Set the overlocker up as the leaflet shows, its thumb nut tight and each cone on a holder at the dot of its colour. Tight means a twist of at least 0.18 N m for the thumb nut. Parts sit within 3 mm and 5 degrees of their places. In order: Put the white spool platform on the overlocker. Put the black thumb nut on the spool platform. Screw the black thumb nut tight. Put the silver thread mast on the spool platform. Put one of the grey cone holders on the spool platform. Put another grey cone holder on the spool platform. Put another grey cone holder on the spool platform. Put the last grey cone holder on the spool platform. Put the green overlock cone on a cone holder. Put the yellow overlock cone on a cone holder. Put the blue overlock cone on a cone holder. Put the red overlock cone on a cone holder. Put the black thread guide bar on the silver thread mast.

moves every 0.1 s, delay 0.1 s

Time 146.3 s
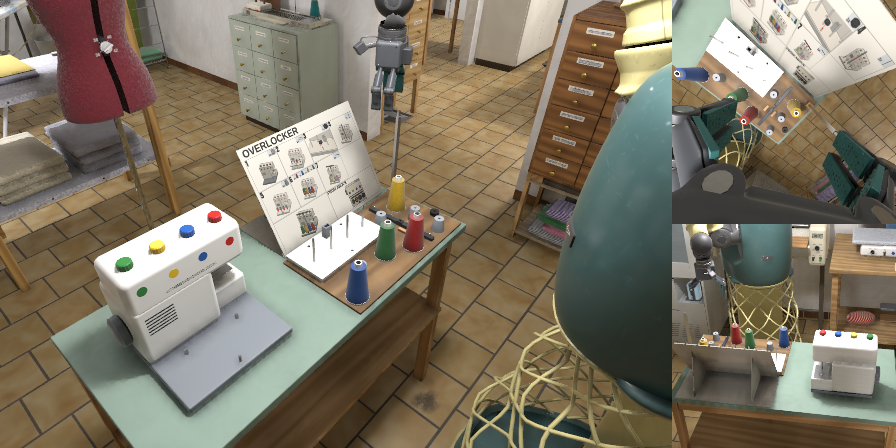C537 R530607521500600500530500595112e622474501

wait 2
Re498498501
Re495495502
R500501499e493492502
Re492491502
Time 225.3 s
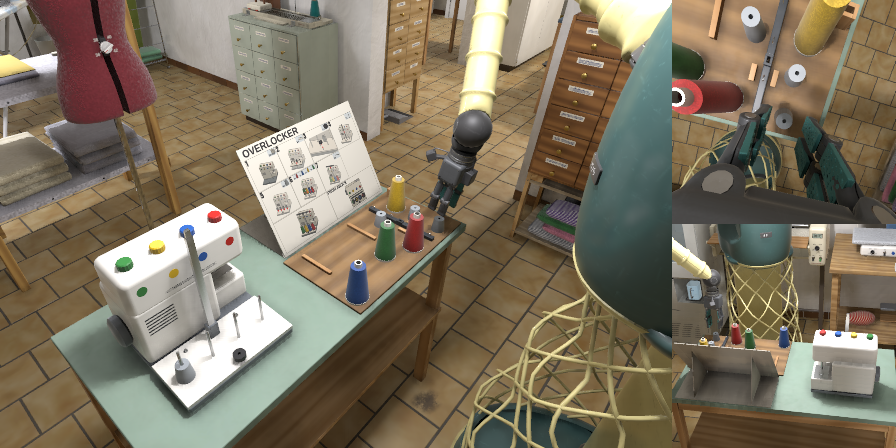C537 R571674505487598512567500574042e603525568

Re498506501
hold
hold
R499500500
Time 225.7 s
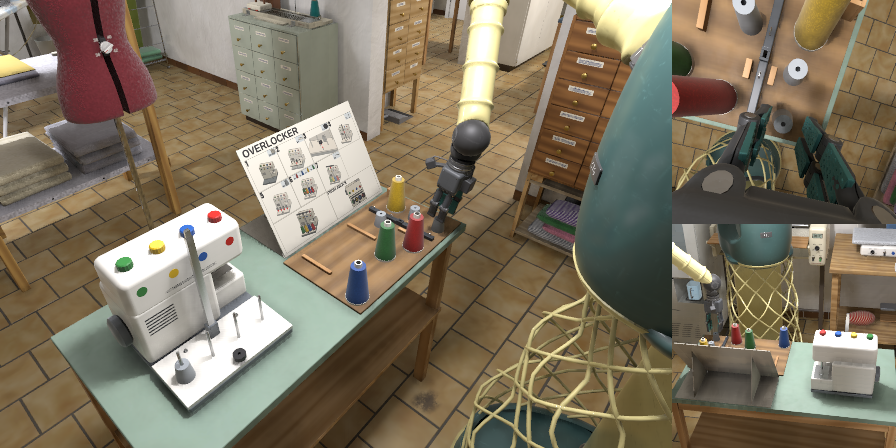C537 R571677505487598512567500574042e602526569

hold
hold
R499499499
hold
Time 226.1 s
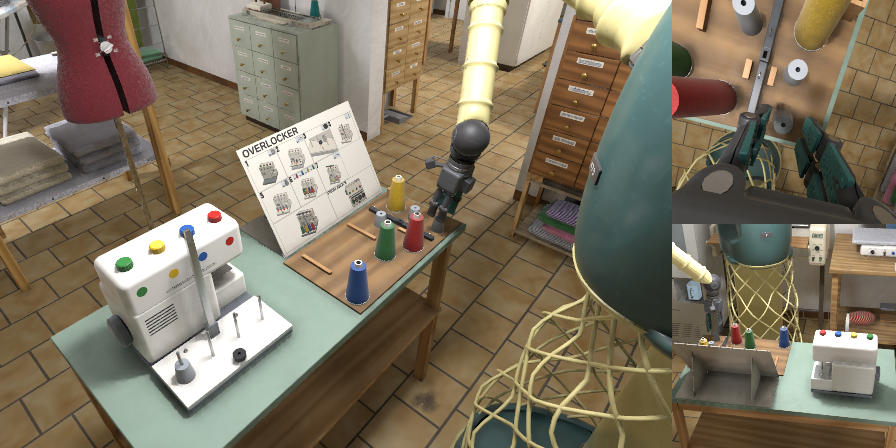C537 R571677505487598512567500574042e602526569

hold
hold
R500508500
R500516500
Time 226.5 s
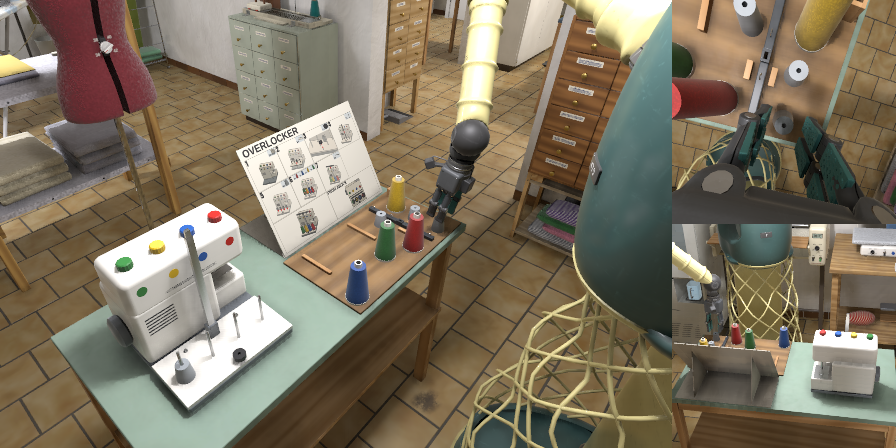C537 R570677505487598512567500574042e601527569

R500519500500501499500
R500517500
R499513500
R500508500500500501479
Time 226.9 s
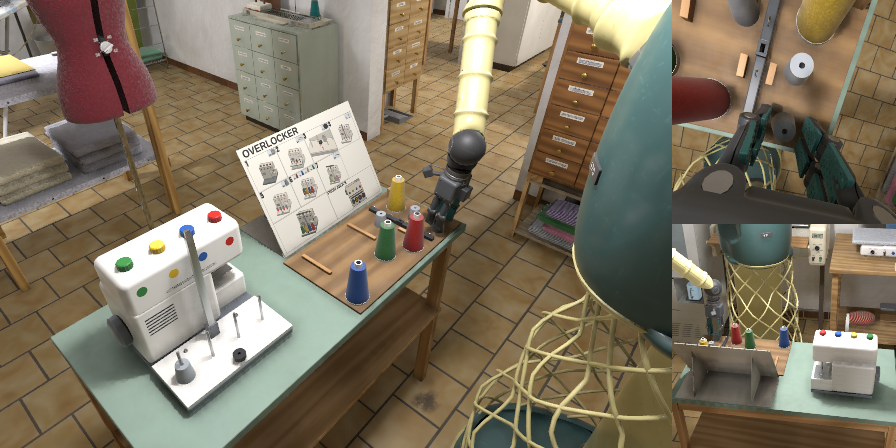C537 R570685505488599512568499573042e598534569

R500503499
R499499499
hold
R499497500
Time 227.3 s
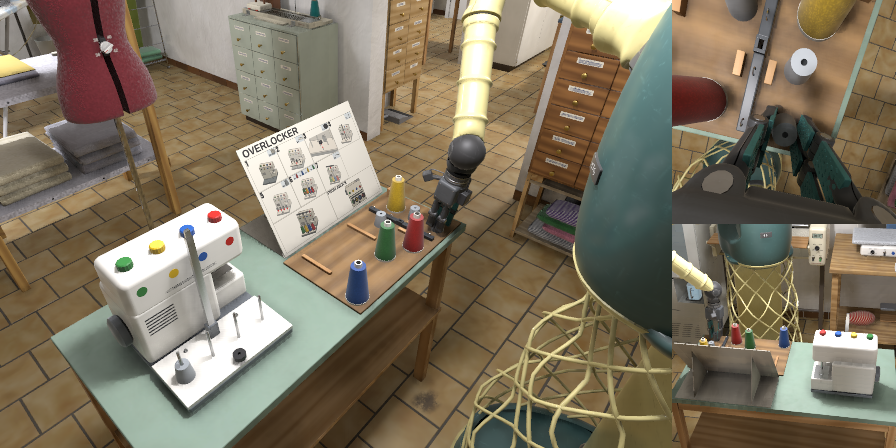C537 R570686505487598512568500573029e599535570

R500490500
R501482500500500500490
R501478500e505476496
R499479499e503475496
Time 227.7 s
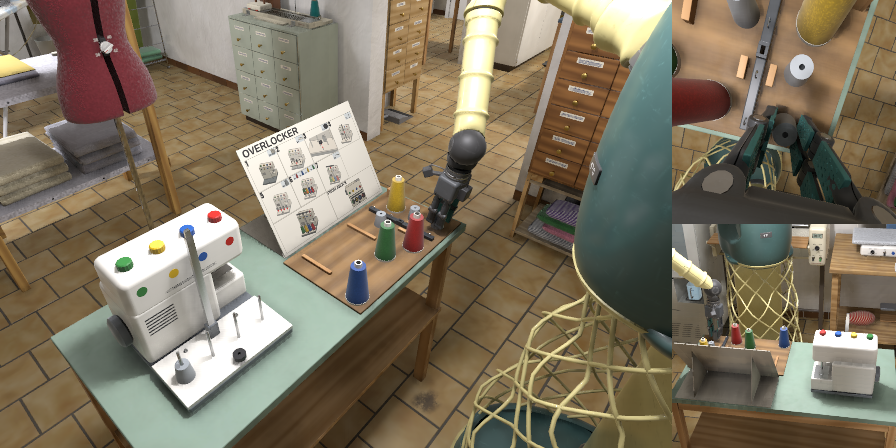C537 R570681505487598512568500573029e602529569

R499486499e501485496
Re501496499
hold
R499500500
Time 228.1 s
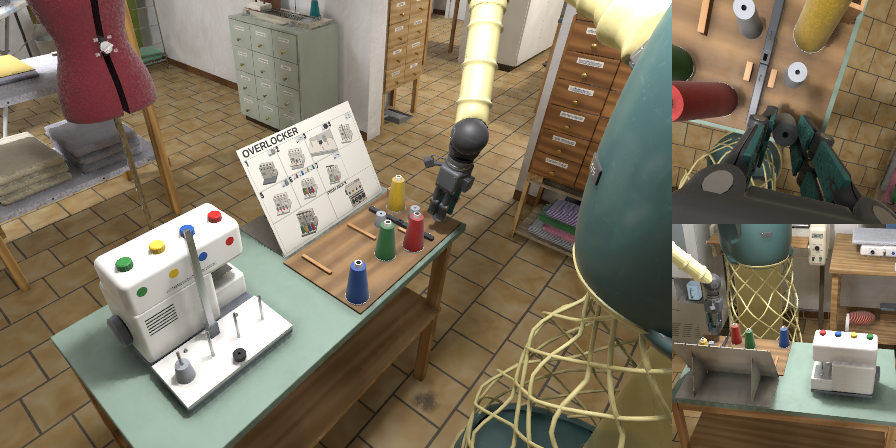C537 R570676505487598512568500573028e602525568

hold
hold
hold
hold
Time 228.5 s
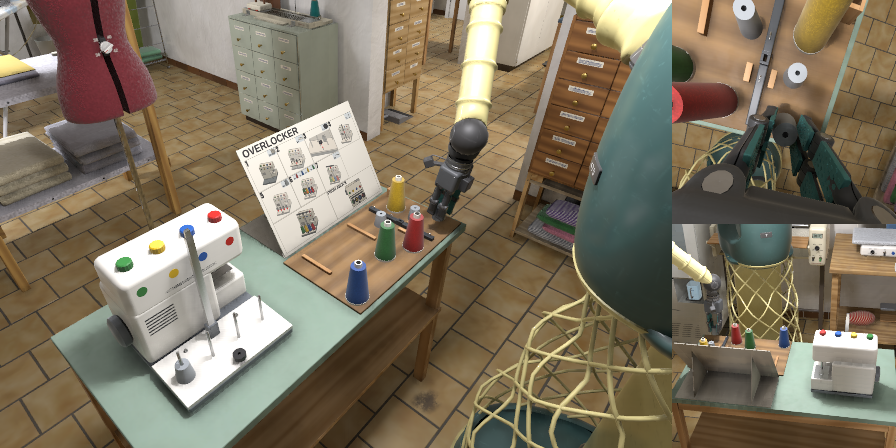C537 R570676505487598512568500573028e602525568

hold
hold
R501500499
hold
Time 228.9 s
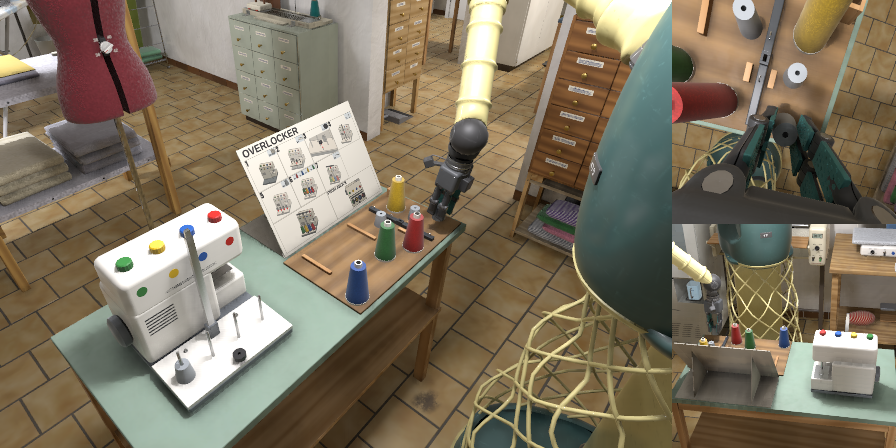C537 R570676505487598512568500573028e602525568

hold
hold
R499487499
R496474499
R487463496e500458485
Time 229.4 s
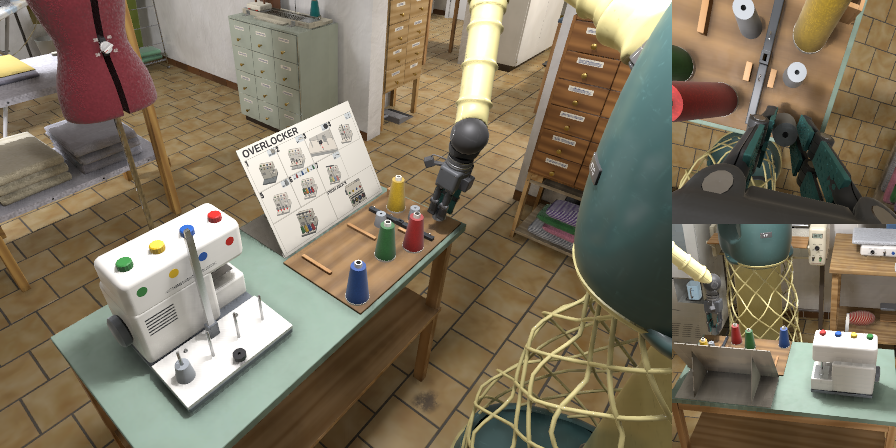C537 R569673505487598512568500573028e605520568

R477460493
R464468490
R455480487
R449490485
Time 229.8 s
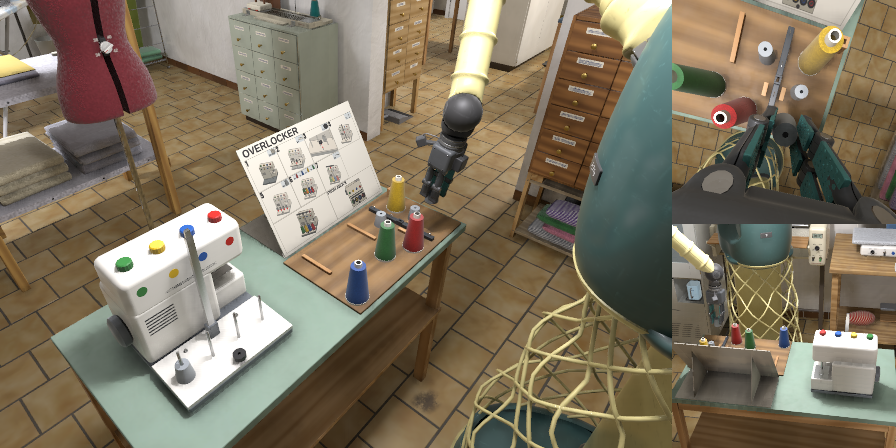C537 R558658502487598512568500573028e596504557

R447494483
R448494480
R450492478
R452493475
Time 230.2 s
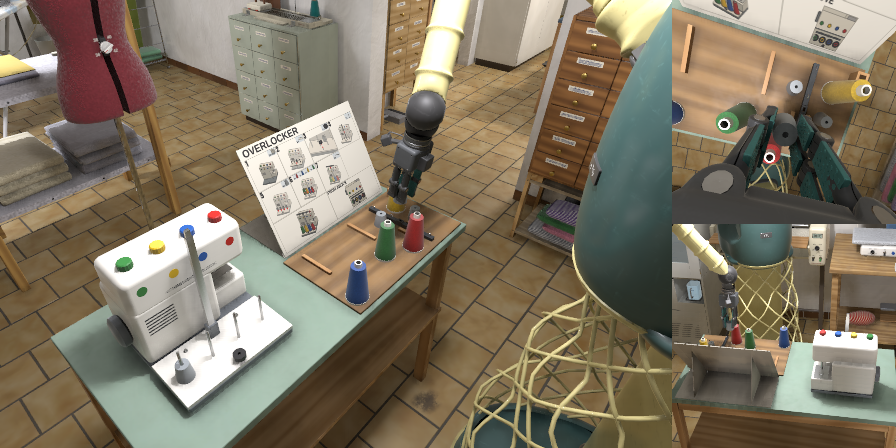C537 R535655494488598512568499573028e578500543

R453495473500500500500
R454495471
R456495469
R458493466
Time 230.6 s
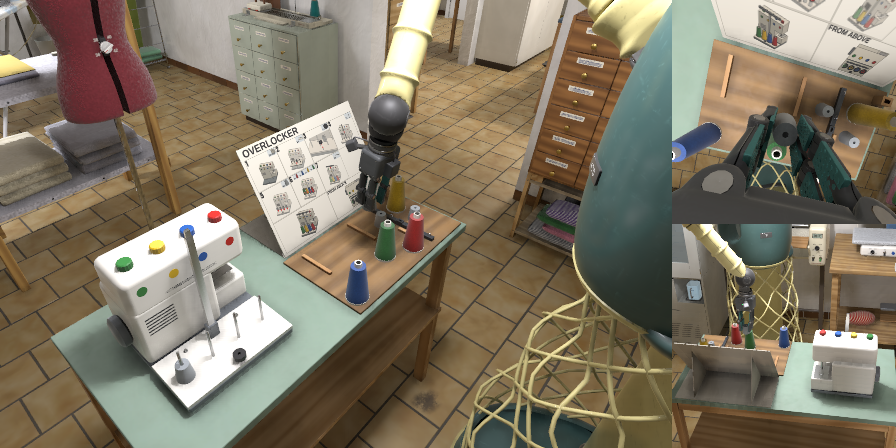C537 R515653483489599513568499573028e563499529

R461493464e474504473
R463494462e475506474
R463495460e475507472
R464495459e476508470
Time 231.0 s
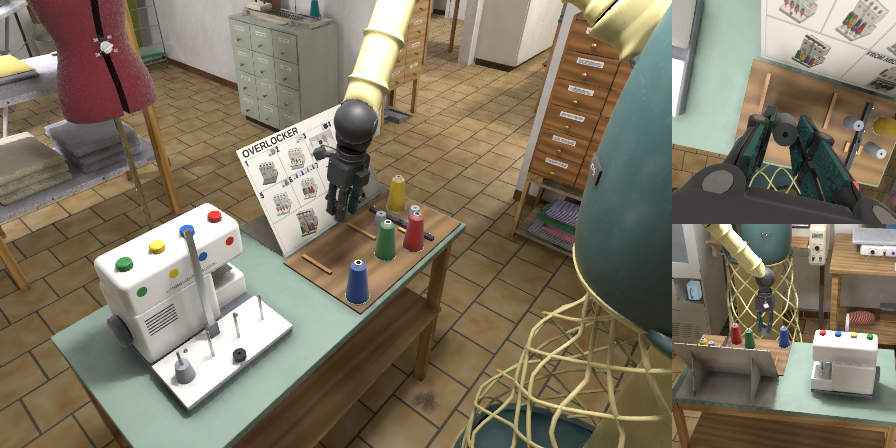C537 R498651467489599513568499573028e552501516

R465495458e477509470
R467496458e478510471
R466496458e478511469
R467496458e479512469
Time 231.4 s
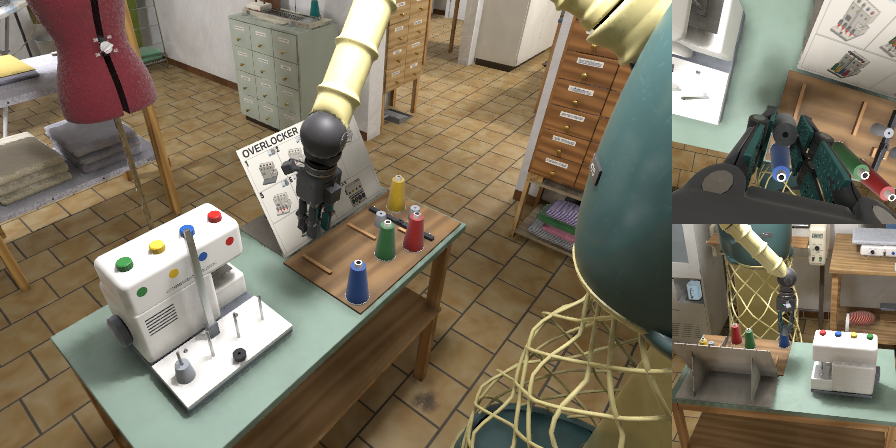C537 R483649449489599513568499573028e542506503

R467495457e481511469
R466494458e482513469
R465493460e483514469
R465493460e483515469
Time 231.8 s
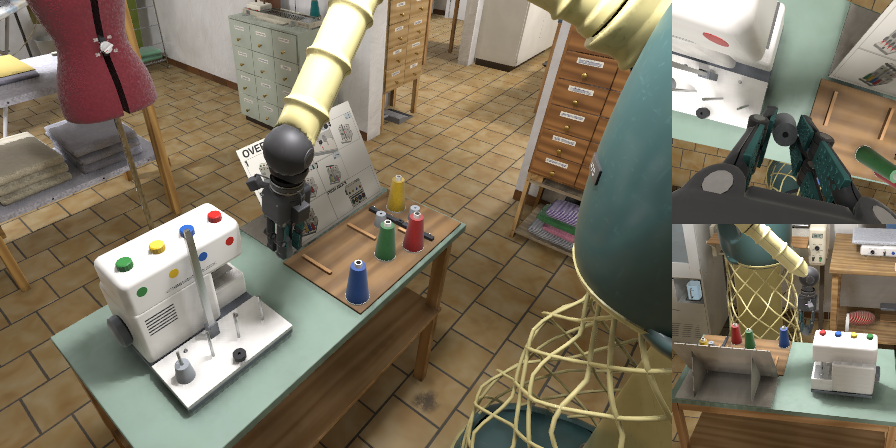C537 R468647431489599513568499573028e533511490

R465495459e483517467
R465495459500500500500e484518465
R466496458e485520463
R465498458e486523463
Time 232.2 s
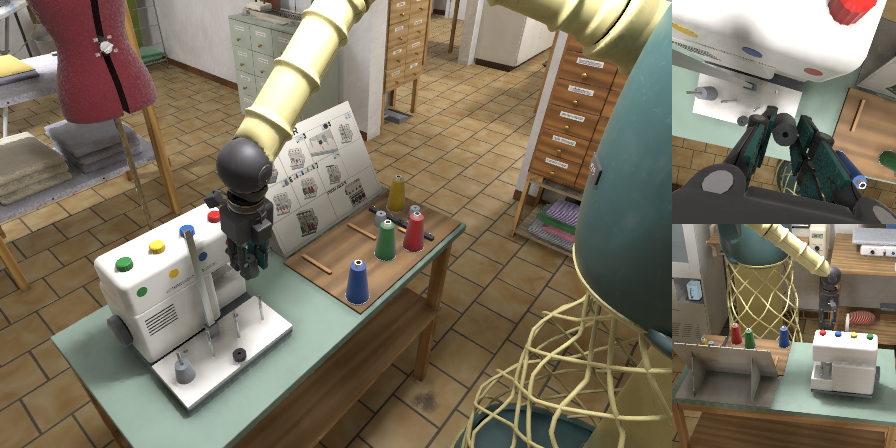C537 R453644413490599513568498573028e526520475

R467505460e486527461
R472520467e487533465
R478534475e488538469
R487537487e492532480
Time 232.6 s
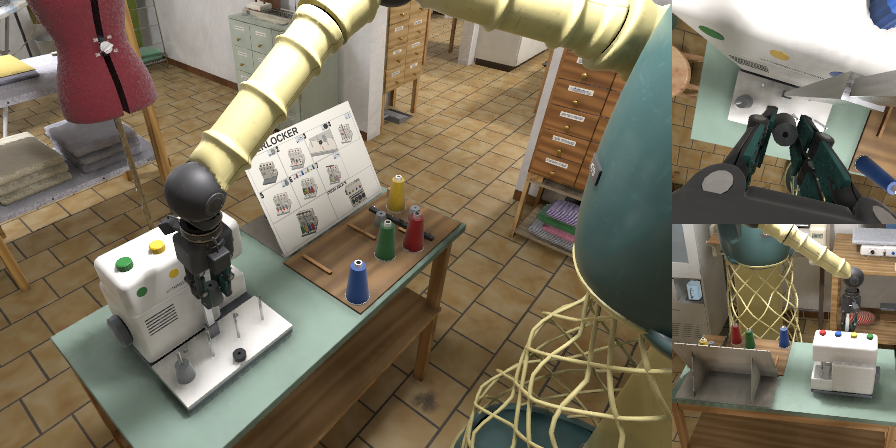C537 R439649397490599513568498573028e520534460

R495530496e495523491
R500517501
hold
hold
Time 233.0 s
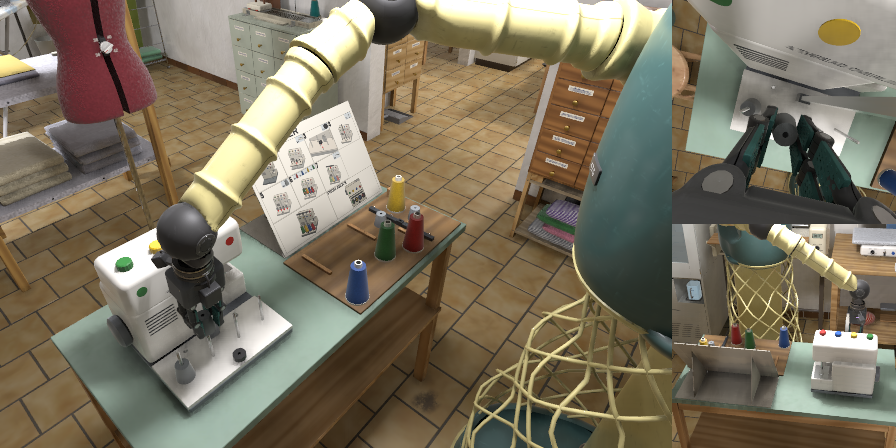C537 R437660395489599513568498573028e519540457

hold
R499502500
R499505500500499499500
R500506500
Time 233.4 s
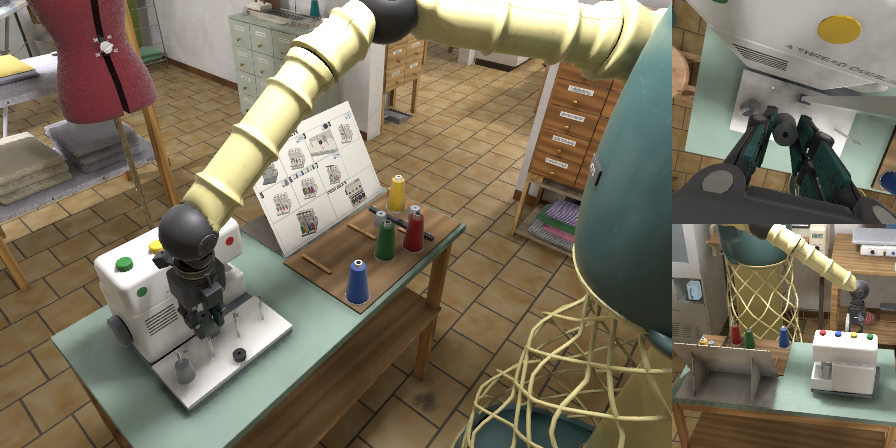C537 R437661395489599513568498573028e519541457

R500505500
R500505500
R500505499
hold
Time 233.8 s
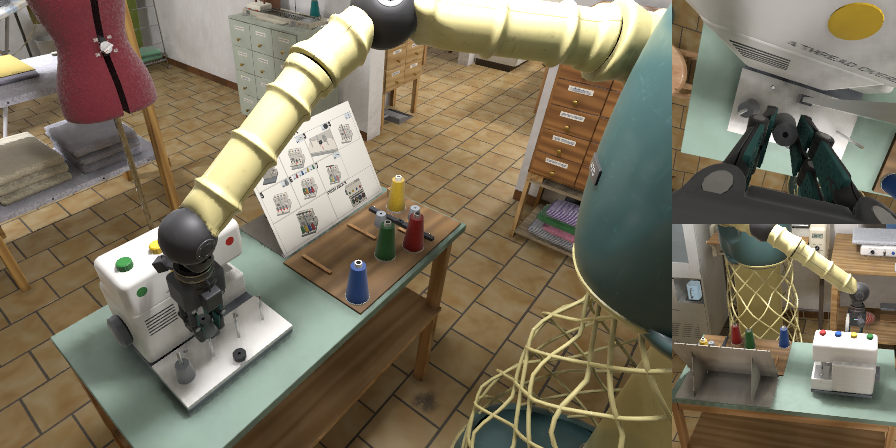C537 R437663395490599512568498574028e519543457

hold
hold
R500508500
R500518500
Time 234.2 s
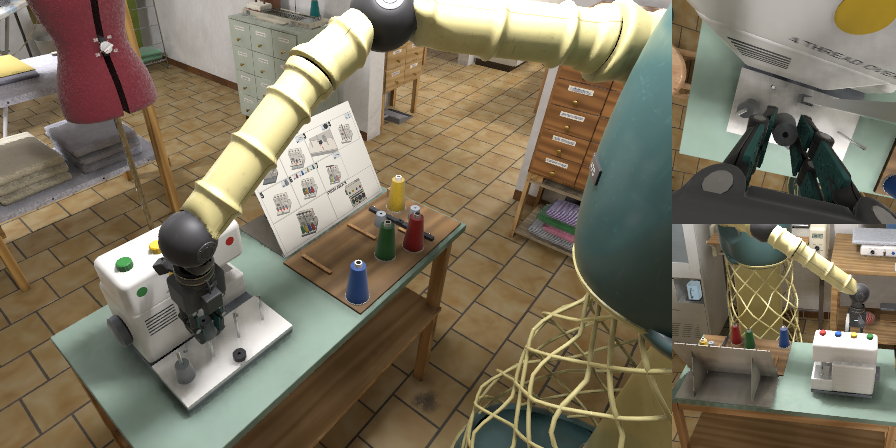C537 R437664395490599512568498574028e519544456

R500525500e498519498
R500527500e498521497
R500527500e499519495
R500523500e499518497
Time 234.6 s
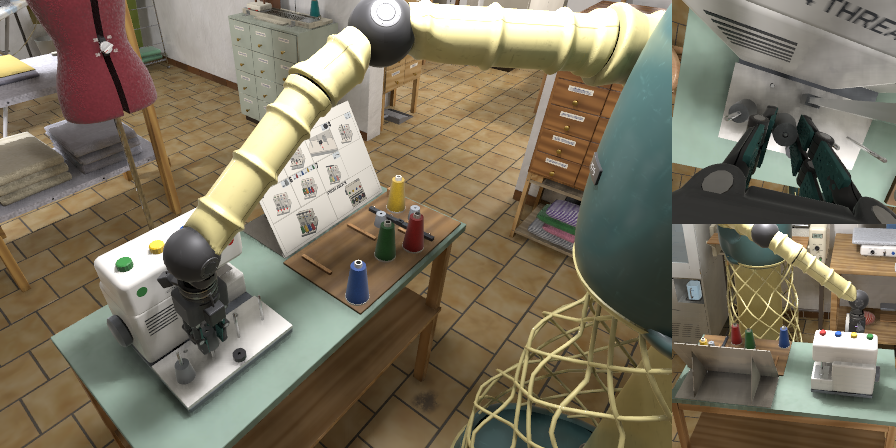C537 R437675395490599512568498574028e518553454

R500516500e499513498
R500511500500500501515
R500505500500500500514
R500501500500500500500
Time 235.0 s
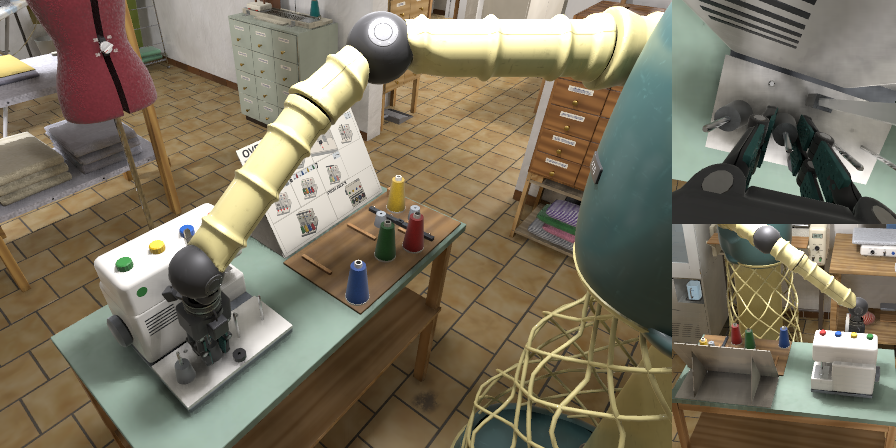C537 R437681395489599512568498574033e518557453

hold
hold
hold
hold
R500486500
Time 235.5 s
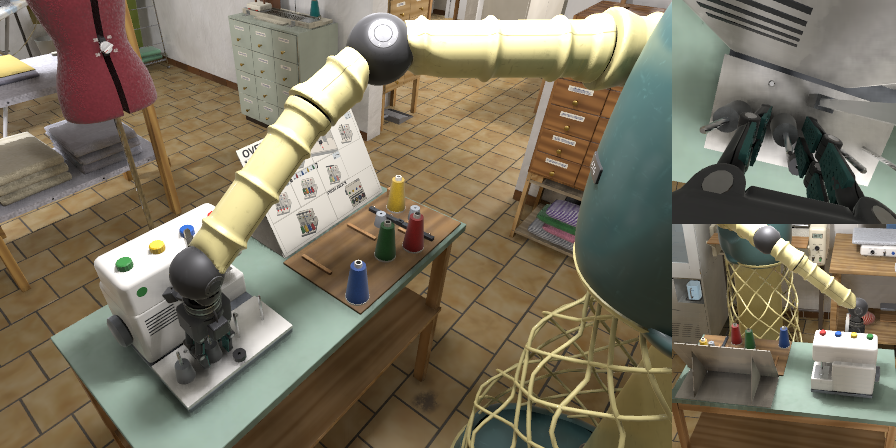C537 R437681395490599512568498574042e518557454

R501471500
R502456500e502468508
R505449501500500500503e504463512
R510448505e507457517
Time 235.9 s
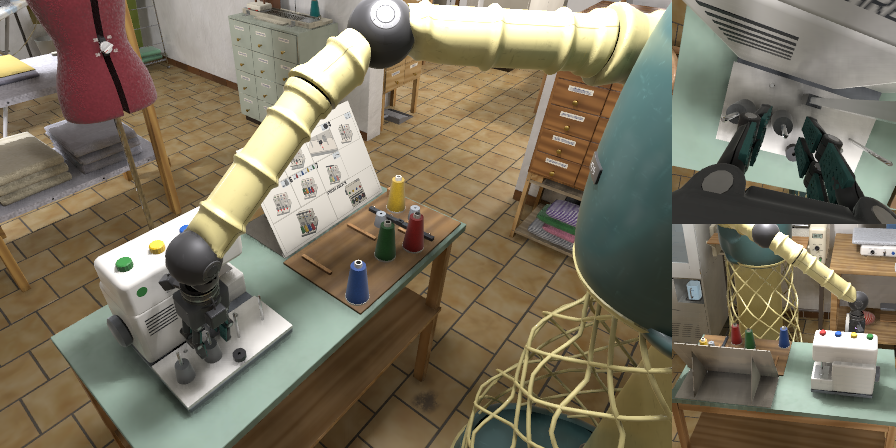C537 R437668395489599513568498574042e519543457

R518453512500500499497e509455521
R530465521e512457530
R539480530e514461535
R543492534500500500500e514468536
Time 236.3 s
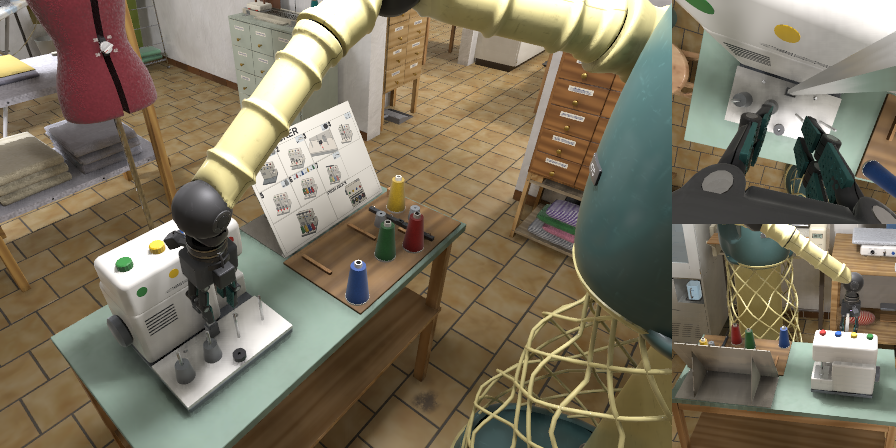C537 R447650402489599512568498574040e524524469

R544499535e514473534
R544503535e515475531
R544503536e515478528
R545503538e517479531
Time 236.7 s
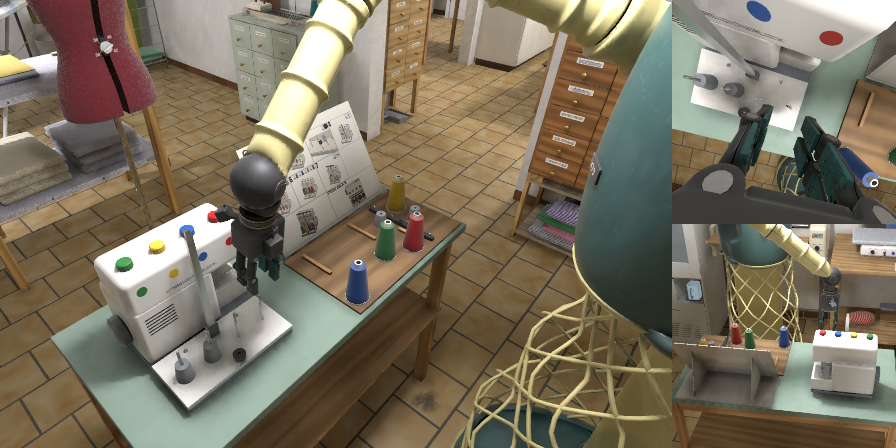C537 R466650417488598512567499574040e531513482

R544503540e518480531
R541503541e518482530
R539503542e519483530
R538503542e519485530
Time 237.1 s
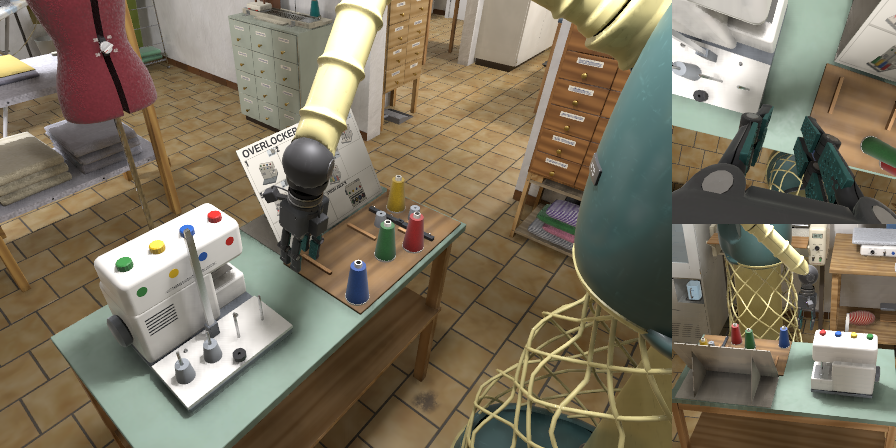C537 R484651434488599512567499574040e539504495

R538503542e520487530
R539503542e521488530
R538504542500500500500e522489530
R537503542e523491530
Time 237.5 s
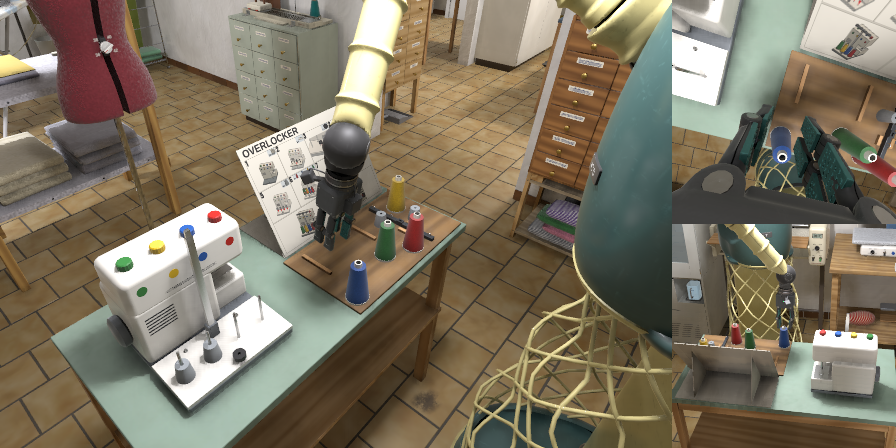C537 R501652452488599512567499574040e548499508

R536503542e524492531
R535503542e525494532
R535504544e527496533
R536504544e529497534
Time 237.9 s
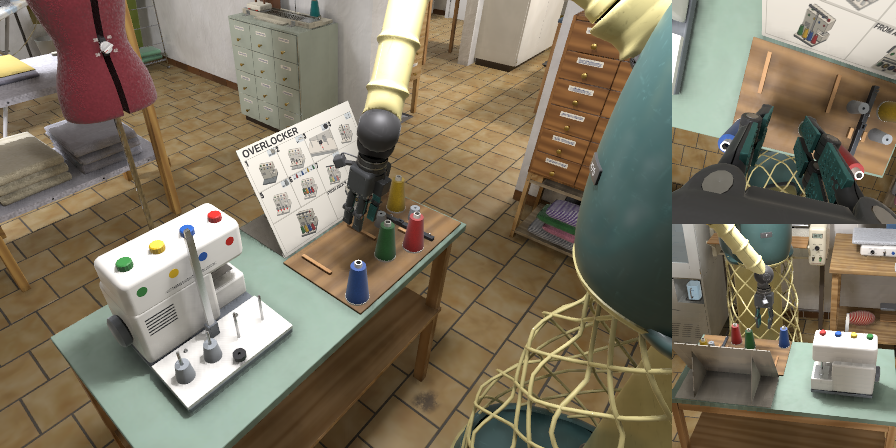C537 R516653471488599512567500574040e559496522

R536504543e531498534
R535503543
R535503544501500500500
R534501544
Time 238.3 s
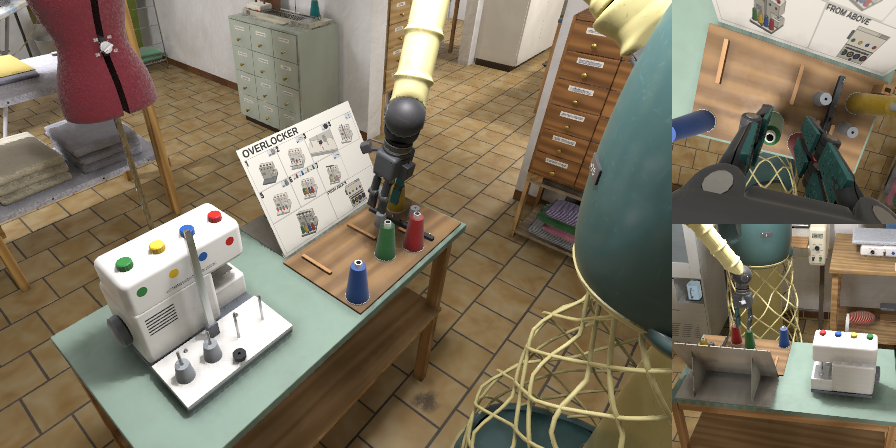C537 R532655490488599512567500574040e575496538

R535502543
R536505542
R537512539
R531525533
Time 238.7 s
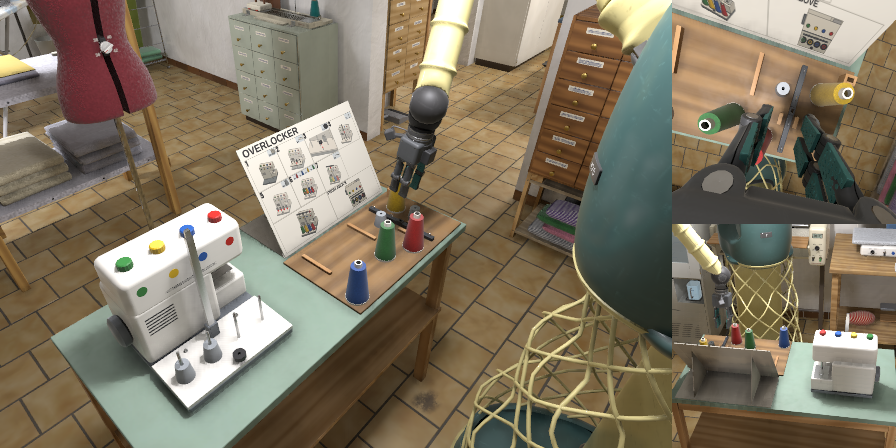C537 R547657508487598512567500574040e594498552

R522537525500501500500
R511539514e503540522
R504533506501500500500e494534513
R501518500e493519505
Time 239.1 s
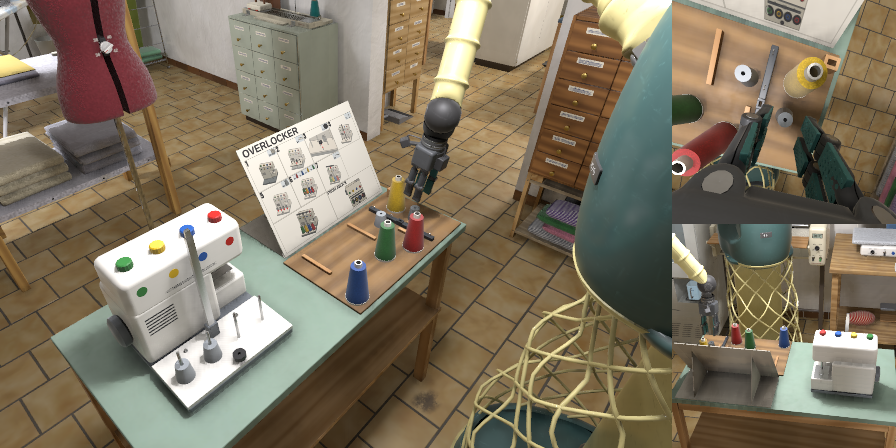C537 R556672517487599512568500574040e596513562

hold
hold
hold
R499509501
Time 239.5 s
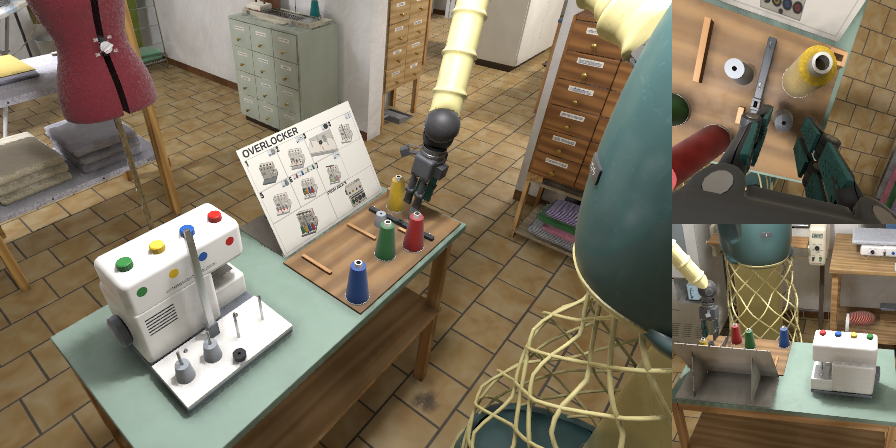C537 R556675517487598512567500574040e596514562

R498517502
R498520501499501500500
R498517500
R499513500
